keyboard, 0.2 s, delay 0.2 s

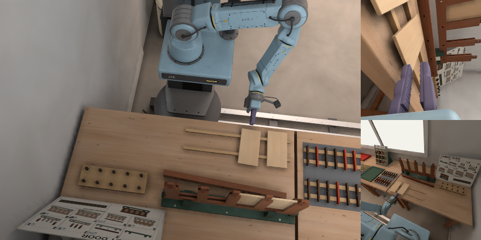R 275 1239 551, -18 18 -97, -2 -98 -18, 13. Base. Camera 1287, -2 91 41, 100 2 0

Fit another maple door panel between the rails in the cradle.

> a1 f14 s6
